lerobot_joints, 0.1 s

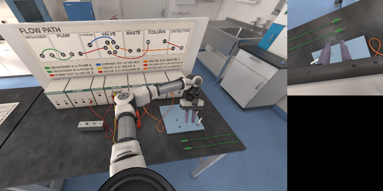R joints -9 80 85 90 -109 -102 103, 580 -317 116, -49 6 -87, 13 99 0, 26. Torso joints 690. Base. Head -8 44. Camera 251 -11 665, 71 -10 -69, -14 -99 0
{"j1.pos": -8.7, "j2.pos": 79.6, "j3.pos": 85.5, "j4.pos": 89.9, "j5.pos": -108.8, "j6.pos": -102.0, "j7.pos": 102.5, "grip.pos": 24, "t1.pos": 689.9, "forward.pos": 0.0, "left.pos": 0.0, "turn_left.pos": 0.0, "pan.pos": -7.9, "tilt.pos": 44.0}

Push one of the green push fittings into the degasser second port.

{"j1.pos": -6.5, "j2.pos": 83.1, "j3.pos": 89.2, "j4.pos": 90.6, "j5.pos": -111.1, "j6.pos": -101.9, "j7.pos": 109.8, "grip.pos": 24, "t1.pos": 689.8, "forward.pos": 0.0, "left.pos": 0.0, "turn_left.pos": 0.0, "pan.pos": -7.9, "tilt.pos": 44.0}
